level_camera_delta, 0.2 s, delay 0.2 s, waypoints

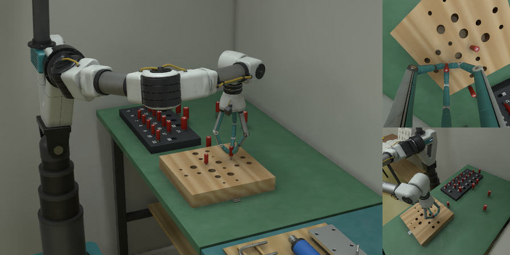R 128 879 1821, 0 100 1, -73 0 68, 9, tips 0 -10 198, 9 6 198, -9 6 199. Base. Camera 1819, 0 40 92, 100 0 0

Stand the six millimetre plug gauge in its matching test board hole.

R500511499500500500491t500511497i484492494m515491494 B499500500
